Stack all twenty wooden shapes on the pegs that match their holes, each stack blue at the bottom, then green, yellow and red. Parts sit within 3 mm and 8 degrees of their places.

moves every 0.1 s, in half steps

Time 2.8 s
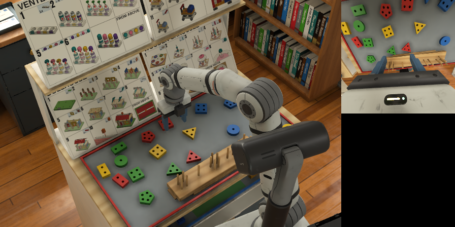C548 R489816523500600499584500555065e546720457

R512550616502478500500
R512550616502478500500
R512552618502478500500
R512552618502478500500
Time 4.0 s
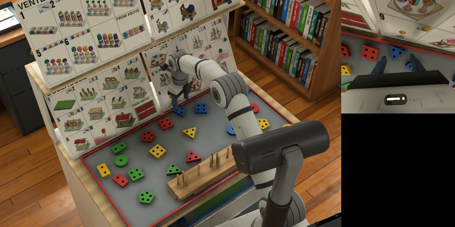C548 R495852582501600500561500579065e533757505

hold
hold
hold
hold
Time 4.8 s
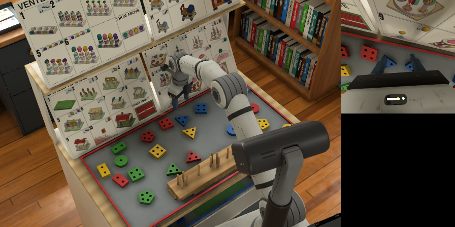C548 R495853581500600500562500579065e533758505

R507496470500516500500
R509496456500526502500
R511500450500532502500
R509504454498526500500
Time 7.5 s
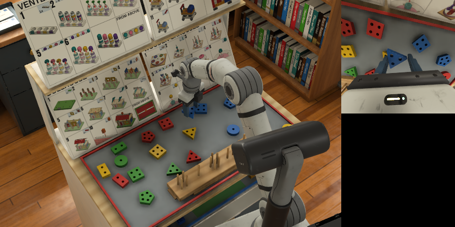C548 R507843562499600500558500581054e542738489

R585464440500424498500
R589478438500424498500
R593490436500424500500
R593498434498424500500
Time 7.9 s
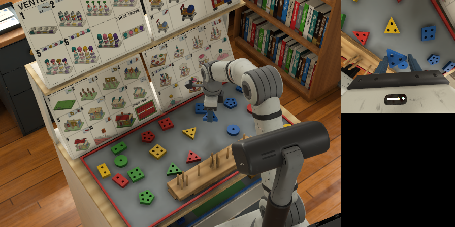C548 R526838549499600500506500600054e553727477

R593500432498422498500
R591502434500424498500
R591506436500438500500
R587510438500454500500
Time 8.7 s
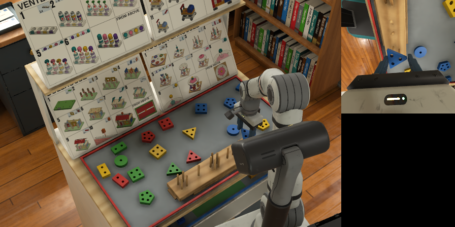C548 R556841529500600500444500583054e565718461

hold
hold
R500506500500498500500
R500514500
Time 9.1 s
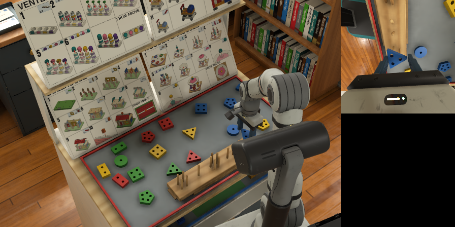C548 R556842529500600500443500582054e565718462

R500518500
R500522500
R500534500
R500548500
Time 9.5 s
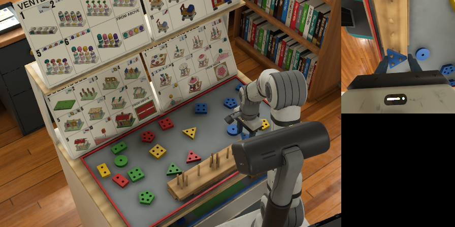C548 R556848529500600500443500582054e565720466

R500552500
R500546500
R500534500
R500522500
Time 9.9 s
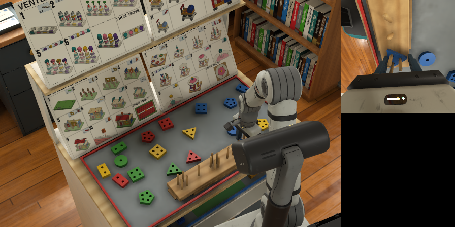C548 R556857529500600500443500582054e564723474

hold
hold
hold
R500498500500500500515
R500498500500500500510
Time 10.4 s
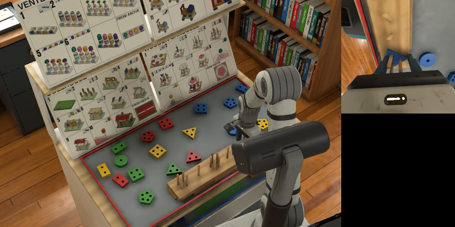C548 R556858529500600500443500582054e564724474

R502496500
R502496500
R500492500
R500484500
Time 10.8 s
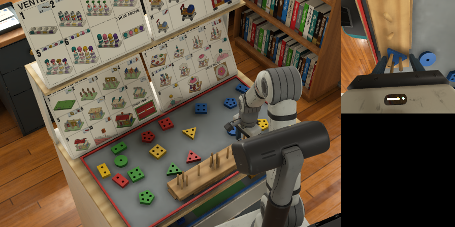C548 R556857529500600500443500582064e564723474

R500462500
R500440502500502500500
R502420514500510500500
R505414534500522500482
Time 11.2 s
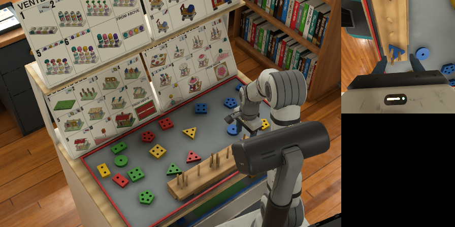C548 R556845530500600500446500584064e565720465

R509438570500534500500
R510470604498546500500
R512492626498554500500
R514500632500556500500
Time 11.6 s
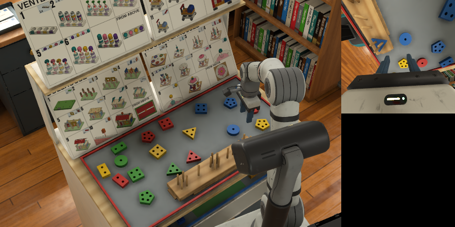C548 R558836550500600499475501597046e566724474

R514500630502558500500
R512502632502558500500
R512504634500558500500
R514506634500558500500
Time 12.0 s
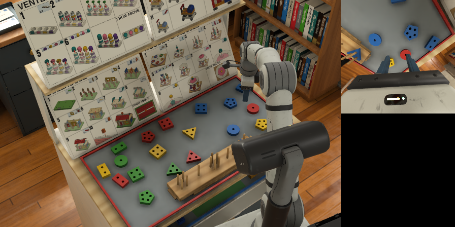C548 R561836578500600499517501598046e566737495

R514514632502556500500
R514526626502554500500
R514550610502542500500
R512568588502528500500
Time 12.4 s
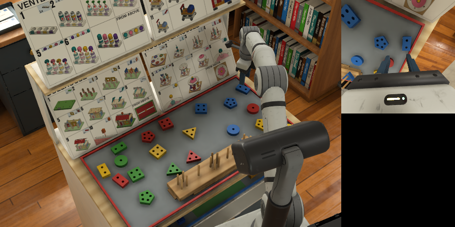C548 R563842604500600499553501585046e567760515

R507564552502516500500
R502548520
R500524504
hold
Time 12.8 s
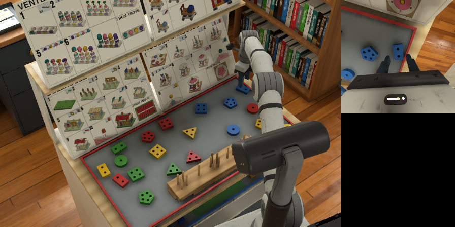C548 R564852611500600499559501581046e567772521

hold
hold
R500526500
R500550500
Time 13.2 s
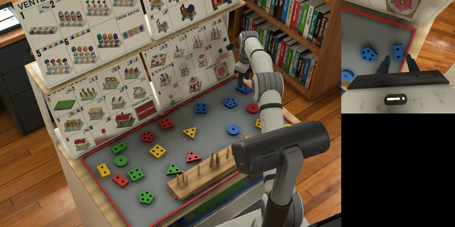C548 R564854611500600500559500581046e567772521

R500552500
R500532500500500500485
R500514498
R500506500
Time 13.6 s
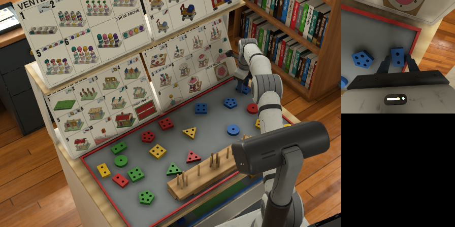C548 R564862611500600500559501581046e567775523

hold
hold
hold
hold
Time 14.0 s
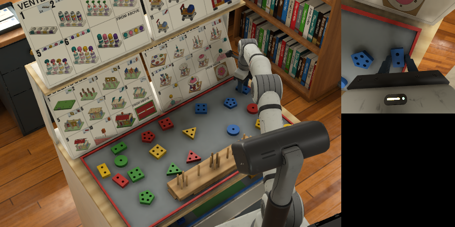C548 R564862611500600500559500581036e567776523

R500494498
R500486498
R500462494
R496438486500496500496
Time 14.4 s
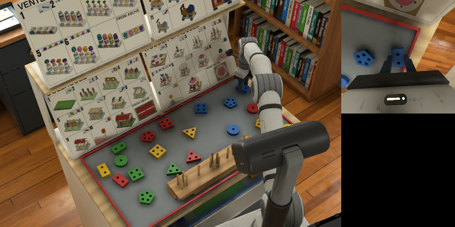C548 R564859611500600500559501581034e567773522

R489414462500486500500
R483406434500474500500
R476420404500460500500
R472444384500450498500
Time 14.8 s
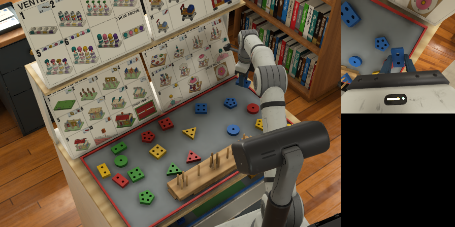C548 R561841598500600500543500591034e566753510

R470470375498446498500
R468486371498446500500
R466496369498446500500
R466498369498444500500
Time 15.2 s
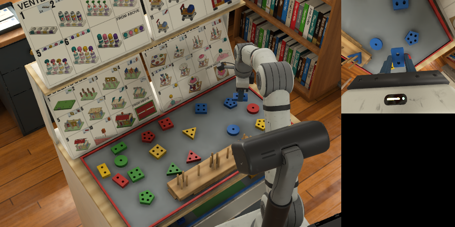C548 R554837571500600501504499600034e563733489

R466498367498444500500
R468498367498444500500
R468498367498446500500
R468500369498448500500
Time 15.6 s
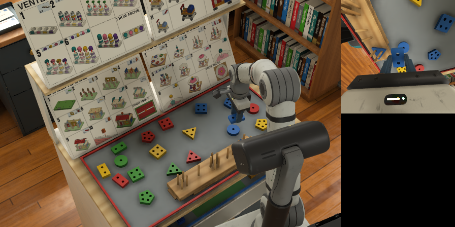C548 R547836542501600500464500593034e562721469

R468504375498460500500
R470508387498472502500
R478512416498484502500
R487514450
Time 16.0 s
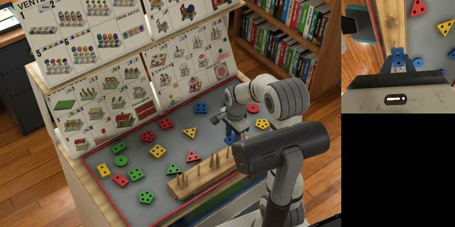C548 R542838518500600500444500583034e563716453

R494510478
R496504494500500500500
hold
R500500500
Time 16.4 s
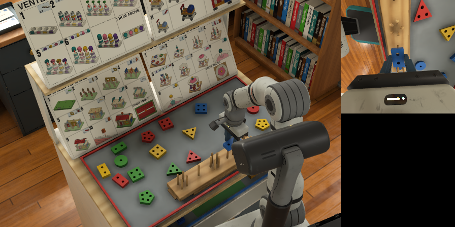C548 R541839516500600500443500582034e562716452

hold
R500506500
R500514502500502500500
R500520502
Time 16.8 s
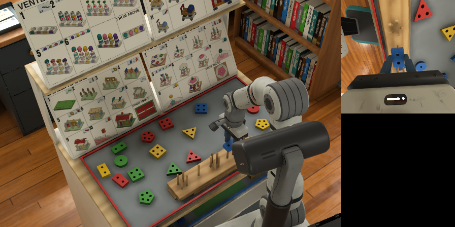C548 R541841516500600500444500583034e562716453

R500522500
R500532500
R500546502
R500552502
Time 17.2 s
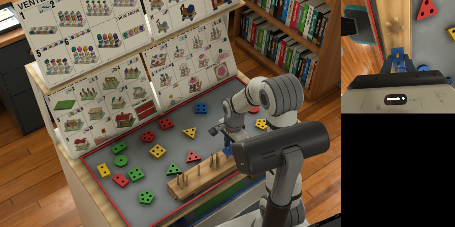C548 R541850516500600500444500583034e560718459

R500548500
R500534500
R500520500
R500508500
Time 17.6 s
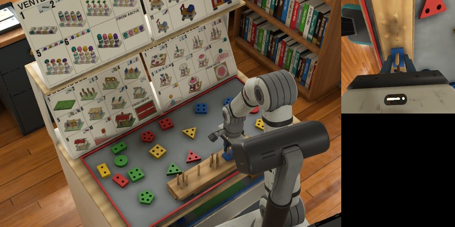C548 R541856516500600500444500583034e558721466

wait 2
R500500500500500500514
R500498500500500500510
hold
R500496498
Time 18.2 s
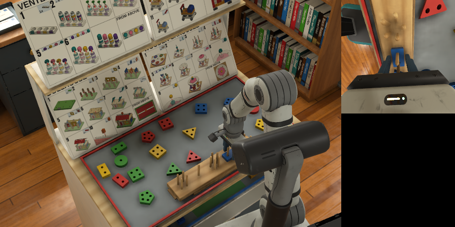C548 R541856516500600500444500583044e558721466

R500492498
R500484500
R500462500
R500440502
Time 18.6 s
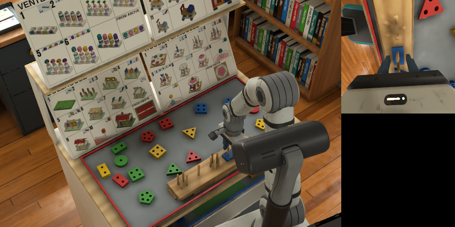C548 R541852516500600500444500583044e559719462

R502428514
R505434534500500500524
R507460570500502500500
R510484600498504500500
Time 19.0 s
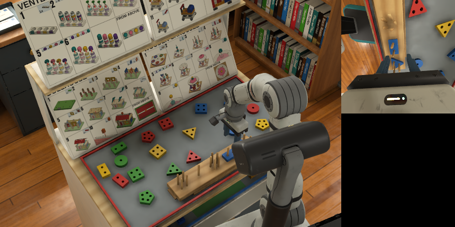C548 R542839523500600501444499583052e562717458

R512498616498504500500
R512500618500504500500
R512500614
R512502614502504498500
